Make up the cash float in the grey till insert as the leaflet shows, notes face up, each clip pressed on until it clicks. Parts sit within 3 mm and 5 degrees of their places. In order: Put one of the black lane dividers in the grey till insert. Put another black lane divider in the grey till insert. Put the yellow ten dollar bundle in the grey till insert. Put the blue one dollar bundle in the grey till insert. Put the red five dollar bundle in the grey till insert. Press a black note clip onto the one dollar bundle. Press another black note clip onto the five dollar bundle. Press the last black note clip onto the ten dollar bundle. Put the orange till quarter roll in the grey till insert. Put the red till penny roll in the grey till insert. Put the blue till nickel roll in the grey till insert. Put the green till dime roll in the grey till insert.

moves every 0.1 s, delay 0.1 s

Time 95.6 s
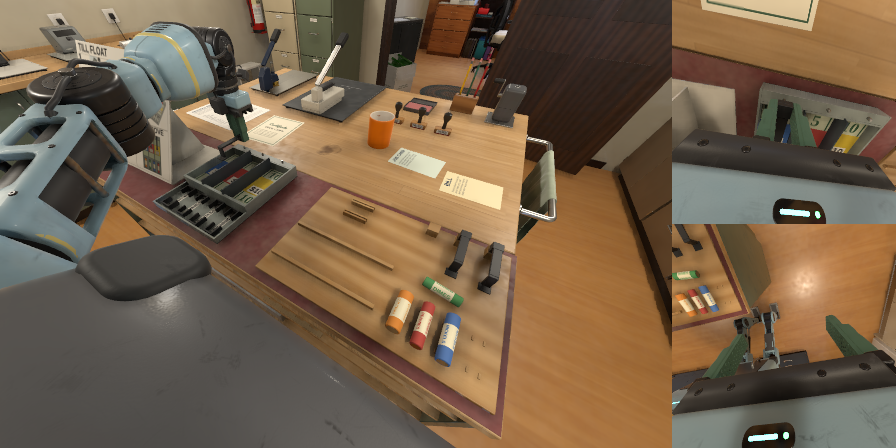C549 R587543237500600501585500447110e605494162 L429589409500600500585501448019e415539333 E532549

L500500500
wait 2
L500501500
L500503499
L500504499
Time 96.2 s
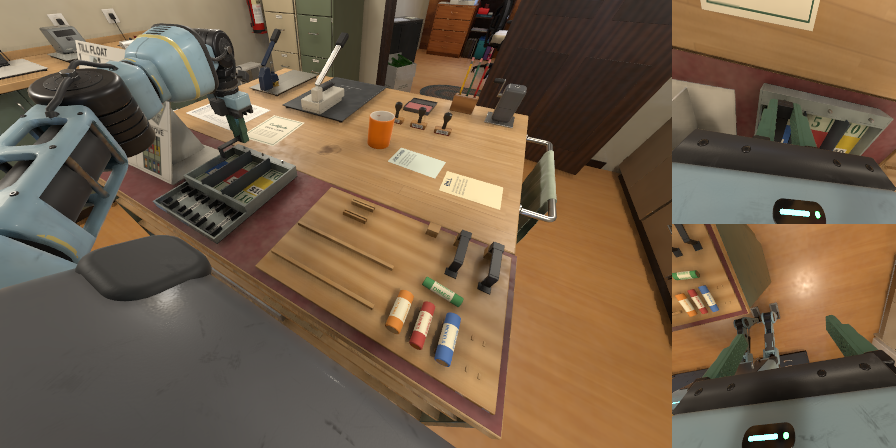C549 R587543237500600501585500447110e605494162 L429590409500600501585501448019e415539333 E532549

L500504500
L500504500
L500504500
L500503500
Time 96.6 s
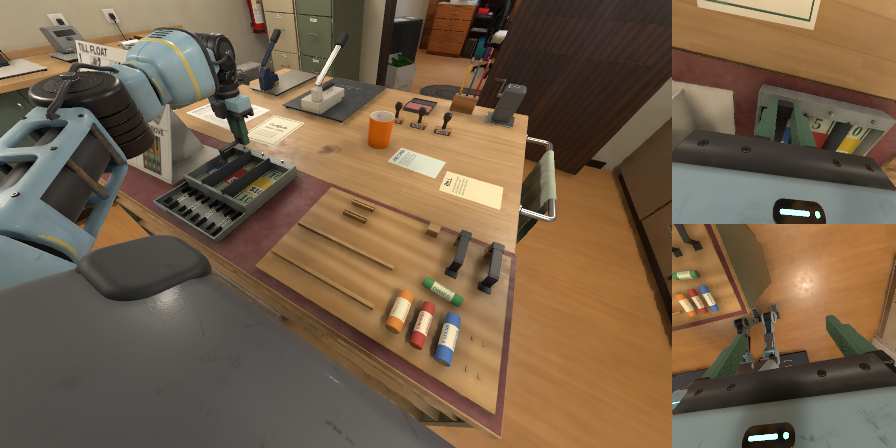C549 R587543237500600501585500447110e605494162 L429591409500600501585501448019e415540333 E532549

hold
L500501500
L500502500
L500502500
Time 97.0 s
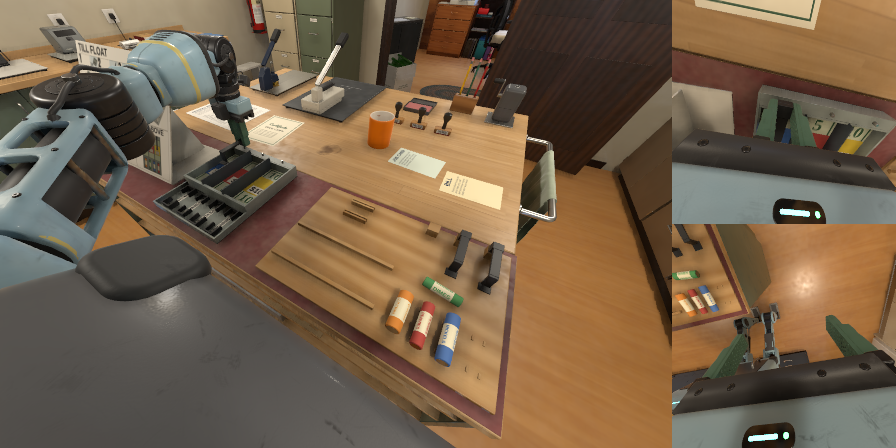C549 R587543237500600501585500447110e605494162 L429592409500600501585501448019e415540333 E532549

L500502500
L500502500
hold
L500501500
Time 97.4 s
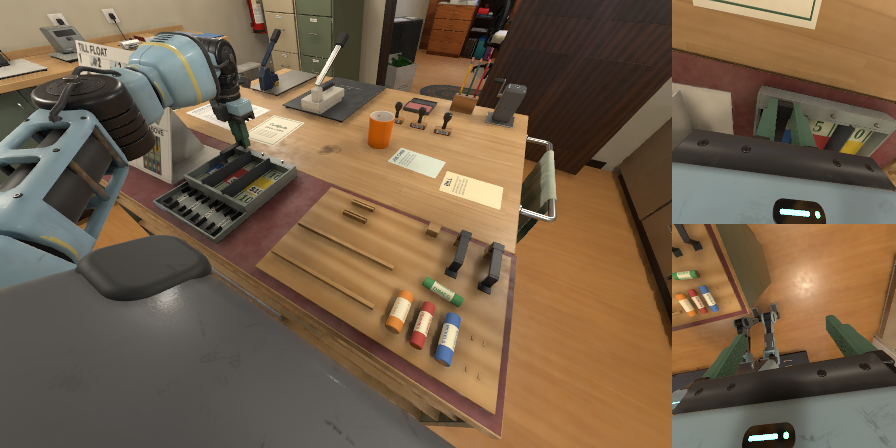C549 R587543237500600501585500447110e605494162 L429593409500600501585501448019e415541333 E532549

L500501500
hold
L500502500
L500503500
